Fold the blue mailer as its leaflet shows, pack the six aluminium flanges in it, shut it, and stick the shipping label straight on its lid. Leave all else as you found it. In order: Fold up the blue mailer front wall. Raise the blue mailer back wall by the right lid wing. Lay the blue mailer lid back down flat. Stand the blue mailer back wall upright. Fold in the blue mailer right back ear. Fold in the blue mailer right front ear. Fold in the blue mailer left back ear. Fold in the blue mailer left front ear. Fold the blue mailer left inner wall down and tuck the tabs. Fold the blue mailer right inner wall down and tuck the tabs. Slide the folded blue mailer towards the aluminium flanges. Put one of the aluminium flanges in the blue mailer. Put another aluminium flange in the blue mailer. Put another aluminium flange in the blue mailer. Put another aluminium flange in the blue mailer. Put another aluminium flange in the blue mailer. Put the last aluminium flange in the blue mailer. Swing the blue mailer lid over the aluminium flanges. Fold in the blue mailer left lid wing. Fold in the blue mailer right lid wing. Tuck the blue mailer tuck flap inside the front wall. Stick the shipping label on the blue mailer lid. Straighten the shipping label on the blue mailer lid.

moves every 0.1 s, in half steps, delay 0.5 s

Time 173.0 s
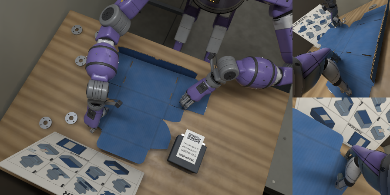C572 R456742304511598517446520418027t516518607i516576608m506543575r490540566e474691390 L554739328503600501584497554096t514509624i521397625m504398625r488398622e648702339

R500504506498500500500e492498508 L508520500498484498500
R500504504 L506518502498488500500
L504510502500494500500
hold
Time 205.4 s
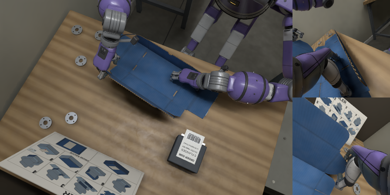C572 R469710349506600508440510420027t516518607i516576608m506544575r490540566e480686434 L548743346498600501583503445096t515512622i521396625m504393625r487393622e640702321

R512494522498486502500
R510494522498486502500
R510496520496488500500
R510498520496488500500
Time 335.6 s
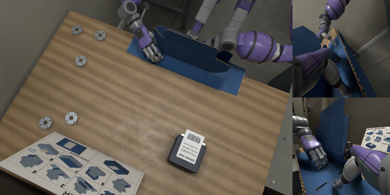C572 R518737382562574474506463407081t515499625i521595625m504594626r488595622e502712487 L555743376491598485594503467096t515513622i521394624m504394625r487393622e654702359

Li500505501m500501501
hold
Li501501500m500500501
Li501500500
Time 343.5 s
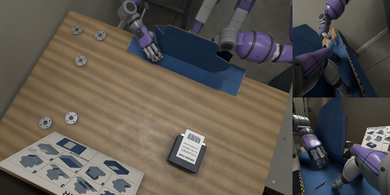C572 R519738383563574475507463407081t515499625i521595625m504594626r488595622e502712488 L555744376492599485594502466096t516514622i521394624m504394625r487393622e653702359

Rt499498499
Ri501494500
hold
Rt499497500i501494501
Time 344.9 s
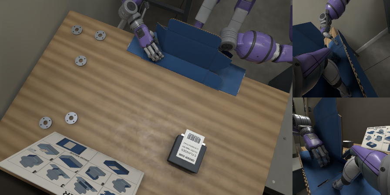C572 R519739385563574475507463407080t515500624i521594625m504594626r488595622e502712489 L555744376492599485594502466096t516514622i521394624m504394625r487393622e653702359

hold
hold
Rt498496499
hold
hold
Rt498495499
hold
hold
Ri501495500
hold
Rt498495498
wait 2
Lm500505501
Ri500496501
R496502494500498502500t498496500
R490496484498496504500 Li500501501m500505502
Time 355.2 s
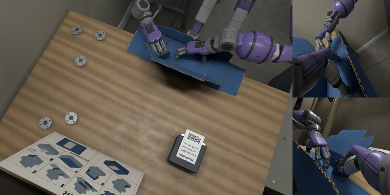C572 R524736380544571445508436424000t515545623i521551626m505549624r487551622e510718496 L555743376492599485594503466096t516514621i521399626m504394625r487393622e653702359

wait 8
R484500502502494502500
R468500508502488504500
R452498518502482508500
R444496530504478510500
R436494546504478510500
R434494557502482508500
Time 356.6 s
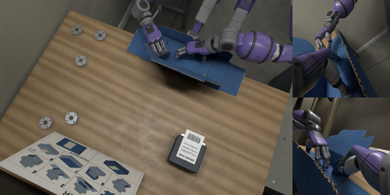C572 R524736380544571445509436423000t515545623i521551626m505549624r487551622e510719496 L555743376492599485594503466096t516514621i521399626m504394625r487393622e653702359

R442496564502486508500e482468524
R457498566502486506500
R483498572502484504500
R511502574500482502500
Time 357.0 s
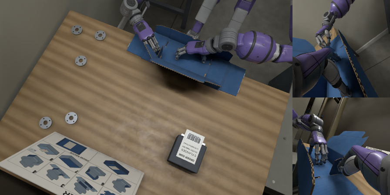C572 R514735386546575453523439424000t515545623i521551626m505549624r487551622e508716494 L555743376492599485594503466096t516514621i521399625m504394625r487393622e653702359

R531502582500480502500
R541502588500480502500e518474564
R543502572498480502500
R544504546496480500500
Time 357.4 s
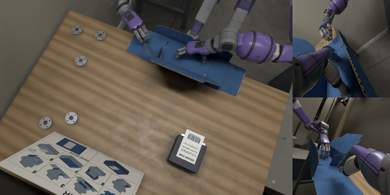C572 R503734402547578459536441428000t515545623i521551626m505549624r487551622e504709501 L555743376492599485594503466096t516514621i521399626m504394625r487393622e653702359

R548510516494482502500
R550514496490486502500
R546514488490490502500e512516498
R536510488494494502500
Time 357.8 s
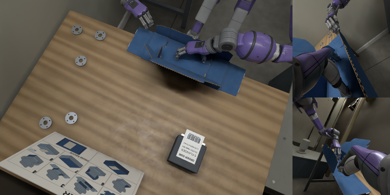C572 R511734420551579465547440435000t515545623i521551626m505549624r487551622e508705513 L555743376492599485594503466096t516514621i521399625m504394625r487393622e653702359

R522508492
hold
hold
hold
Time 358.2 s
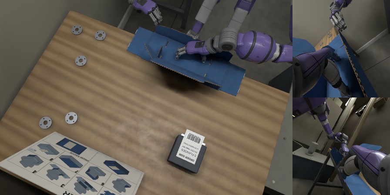C572 R520736422553577465554438443000t515545623i521551626m505549624r487551622e510707514 L555743376492599485594503466096t516514621i521399625m504394625r487393622e653702359

hold
hold
hold
hold
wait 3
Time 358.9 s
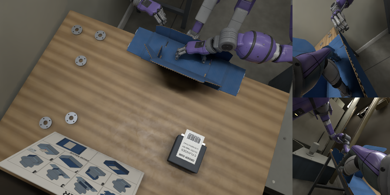C572 R524737421553577465555437445000t515545623i521551626m505549624r487551622e512708514 L555743376492599485594503467096t516514621i521398625m504394625r487393622e653702359

hold
hold
hold
hold
hold
Li502510502
hold
hold
hold
Li501510502
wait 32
Li500511502
hold
hold
Li501511503
Li501512503
Li501511502
Li501510502
hold
hold
hold
hold
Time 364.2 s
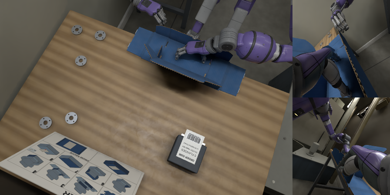C572 R524737421553577465555437445000t515545623i521551626m505549624r487551622e512708514 L555743376492599485594502466096t516514621i521399626m504393625r487393622e653702359

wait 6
Li502510502
hold
hold
hold
Li501511502
hold
Li501511503
Li501510502
Li501511502
Li501510502
Li501511502
Li501511503
hold
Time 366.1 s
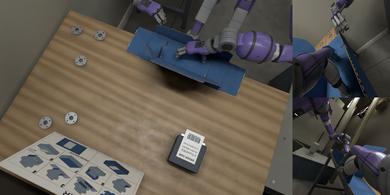C572 R524737421553577465555437445000t515545623i521551626m505549624r487551622e512708514 L555743376492599485594503467096t516514621i521398625m504394625r487393622e653702359

hold
Li501510502
hold
Li501509502
hold
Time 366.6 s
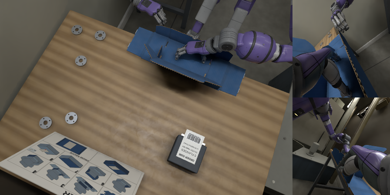C572 R524737421553577465555437445000t515545623i521551626m505549624r487551622e512708514 L555743376492599485594503466096t516514621i521399625m504394625r487393622e653702359

hold
hold
hold
hold
hold
hold
Li501509502
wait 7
L506532496
L506530498
L506528498
hold
hold
L506526498
L506524498
hold
Lm500501500
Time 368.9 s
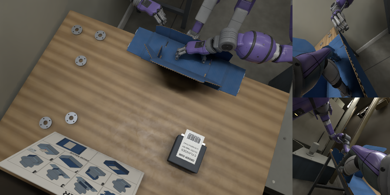C572 R524737421553577465555437445000t515545623i521551626m505549624r487551622e512709514 L555743376492599485594502467096t516513622i521398625m504393625r487393622e653702359

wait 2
R494500490496500502500
R488500480494500504500
R484502466492500504500
R484502456490500506500 Li502510502
R486502448490498508500
R490502446490496508500 Li502511502
R498502444490496506500
R506502446490494506500
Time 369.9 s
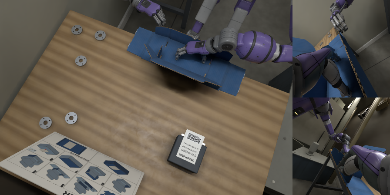C572 R523737419552577463556437447000t515545623i521551626m505549624r487551622e511709513 L555743376493599485594502467096t516513622i521398625m504394625r487393622e653702359

R514496448490492506500 Li501512503
R522492452492490506500
R526496464494490504500e494506466 Li501511503
R528500474496490502500 Li501511502
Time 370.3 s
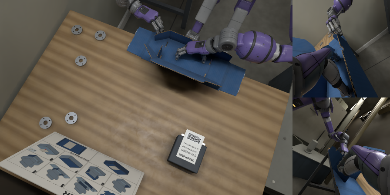C572 R520737408549576458560436453000t515545623i521551626m505549624r488550622e509714503 L555743376493599485594502467096t516513622i521398625m504394625r487393622e653702359

R524502484498492500500
R518500488498494498500
hold
hold
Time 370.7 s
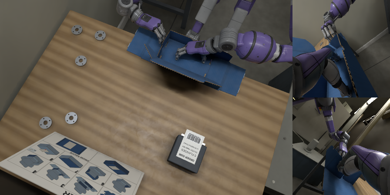C572 R524736397549575456566435462000t515545623i521551626m505548624r487551622e508718491 L555743376493599485594502467096t516513622i521398625m504394625r487393622e653702359

R500502498
hold
hold
hold
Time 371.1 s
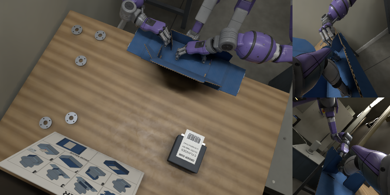C572 R528736394551575457568435467000t515545623i521551626m505548624r487551622e508719488 L555743376493599485594502467096t516513622i521398625m504394625r487393622e653702359

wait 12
R490500504504502500500
R476498512506504502500
R460496520510508506500
R452496524512510506500
R454496522512510506500
R458496518510510506500
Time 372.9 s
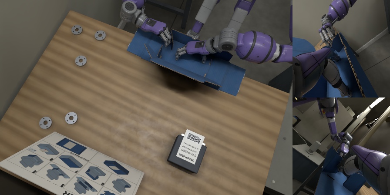C572 R529736393551574457568434467000t515545623i521551626m505548624r487551622e509719488 L555743376492599485594502467096t516513622i521398625m504394625r487393622e653702359

R468498512508506504500
R478500508504504502500
R488500504502502502500
hold
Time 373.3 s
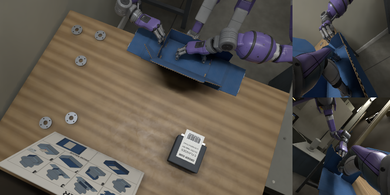C572 R520735398546579460568439458000t515545623i521551626m505548624r487551622e506715491 L555743376492599485594502467096t516513622i521398625m504394625r487393622e653702359

hold
hold
hold
hold
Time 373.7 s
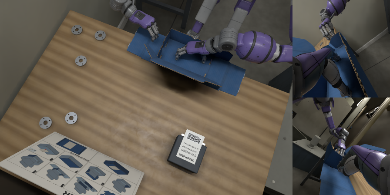C572 R514735401542582462567443452000t515545623i521551626m505548624r487551622e504712494 L555743376492599485594502467096t516513622i521398625m504394625r487393622e653702359

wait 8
Li500511503
hold
hold
Li501510502
hold
Li501509502
Li501509502
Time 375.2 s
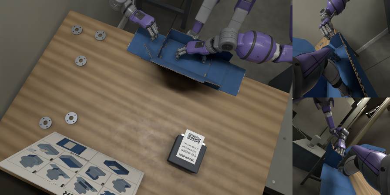C572 R514735401542582462567444452000t515545623i521551626m505548624r487551622e504712495 L555743376492599485594502467096t516513622i521398625m504394625r487393622e653702359

hold
hold
Li501510502
hold
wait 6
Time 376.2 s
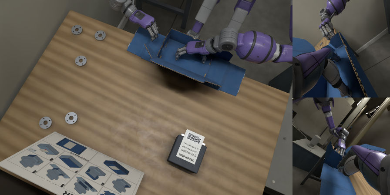C572 R514735401542582462567444452000t515545623i521551626m505548624r487551622e504712495 L555743376493599485594502466096t515513622i521398625m504394625r487393622e653702359

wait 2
R498488500504502502500 L504504498
R498472498508504506500t503521490i498485493m500495497 L504482496t503492502i501513503m500503500r500503500
R498452496512508510500t502506497i499496497m500503500r500505500 L502450496502498502500t502497501i502510502m500501500r500501500
R500442494516508510500t501497501i500502499m499505501r500504500e470452504 L504426498504498506500t498498502i500498500m500503500r500503500
R498444492518508512500t500488502i499509501m499508501r500507499 L514422492512498512500t497500501i499490498
R498452490518510512500t500493502i500503500m499505501r500502500 L528426482518496518500t497498501i499492498m500505500r500505500
R500464488516510512500t500490501i499507500m500509501r500507500 L540438472522494522500
R504474484516510512500t500498500i499502499m500503500r500502500 L548454466522494522500t499497500i500500499m500502500r500501500
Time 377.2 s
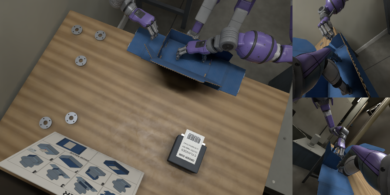C572 R513731401538585464568448448000t515545623i523550625m505549624r487551622e502710495 L556741375493599486594502467091t518507623i522408628m504396625r488395622e654701358

R518482478516510512500t500493500i499507500m500507500r500507500 L554476460516494514500t500495500i500503500m500505500r500504500
R534488470518512510500t500498500i500502500m500501500r500501500 L562496452512492508500t500493500i500506500m500508500r500507500
R552490460516512510500t500493500i500507500m500507500r500507500 L572506443510490504500t500489500i500511500m500512500r500511500
R562492454516512512500t500498500i500502500m500502500r500502500 L581506433508488502500t500489500i500511500m500512500r500511500
